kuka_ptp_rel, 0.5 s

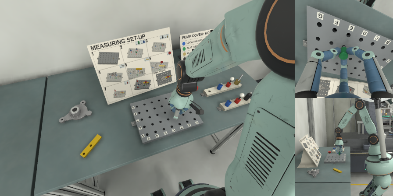R joints 8 8 129 3 34 -91, 341 -52 62, 1 0 -100, 16 99 0, 16, tips 0 -17 146, 14 7 146, -14 8 146. Torso joints 262. Base. Head -18 52. Camera 45 187 624, 59 -19 -79, -31 -95 0

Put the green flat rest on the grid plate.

PTP_REL {A1 -0.03, A2 1.44, A3 0.51, A4 0.12, A5 -1.96, A6 -0.12}
GRIP(1.6)
SET_index({index_x 0.2, index_y 0.8, index_z 1.0})
SET_middle({middle_x -1.4, middle_y -0.4, middle_z 1.0})
